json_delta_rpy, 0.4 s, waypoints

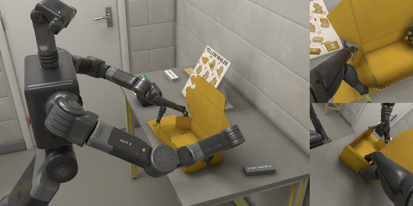R 532 -156 838, -2 5 -100, -27 96 6, 17, tips 18 45 123, 22 74 126, 4 80 126, -13 68 122, -30 93 108. L 484 125 858, 4 -40 -91, -99 -10 0, 96, tips 12 35 108, 23 -128 110, 4 -131 108, -13 -130 104, -31 -125 83. Base. Camera 20 -1186 1802, 24 82 -51, 95 -30 -3

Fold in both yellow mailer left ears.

{"right": {"position": {"x": 0.1, "y": -0.2, "z": 0.2}, "rotation": {"roll": 0.1, "pitch": 0.0, "yaw": -0.1}, "grip": 0.00, "thumb": {"thumb_x": 1.0, "thumb_y": 24.5, "thumb_z": -14.8}, "index": {"index_x": -1.0, "index_y": -8.0, "index_z": 0.0}, "middle": {"middle_x": 0.0, "middle_y": -10.7, "middle_z": 0.4}, "ring": {"ring_x": 0.0, "ring_y": -9.0, "ring_z": -1.0}, "little": {"little_x": -0.4, "little_y": 1.2, "little_z": -0.5}}, "left": {"position": {"x": -0.1, "y": 0.0, "z": -0.3}, "rotation": {"roll": 0.0, "pitch": -0.1, "yaw": -0.1}, "thumb": {"thumb_x": -1.2, "thumb_y": -1.5, "thumb_z": 0.4}, "index": {"index_x": 1.0, "index_y": 3.0, "index_z": 3.0}, "little": {"little_x": 0.0, "little_y": -0.1, "little_z": -0.1}}, "base": {"forward": -0.1, "left": 0.0, "turn_left": 0.0}}
